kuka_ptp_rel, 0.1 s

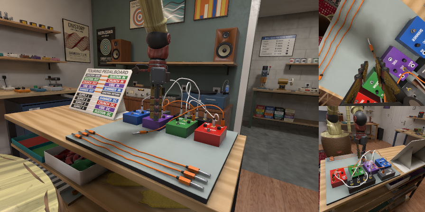R joints -14 38 -4 106 0 39 65, 613 146 94, 0 0 -100, 77 63 0, 24. Torso joints 253. Camera 120 -207 253, 81 55 -20, 57 -82 4

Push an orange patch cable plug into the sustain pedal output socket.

PTP_REL {A1 -0.87, A2 0.47, A3 0.54, A4 0.19, A5 -0.09, A6 -1.17, A7 -3.79}
